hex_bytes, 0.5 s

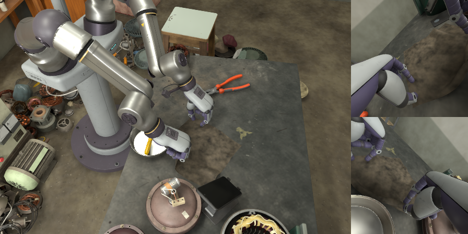R 1 782 440, 0 100 -10, 99 -1 -16, 0, tips 17 43 136, 23 58 137, 6 33 83, -11 29 75. L 82 814 614, -2 100 1, -87 -2 49, 7, tips 16 -30 137, 24 -71 138, 5 -37 99, -11 -30 88. Camera 833, -1 79 61, 100 1 0

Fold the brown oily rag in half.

801801800800800800FFF8008008008008008008008008008008008007E48317B3800800800F00800800800800800800800800800800800800
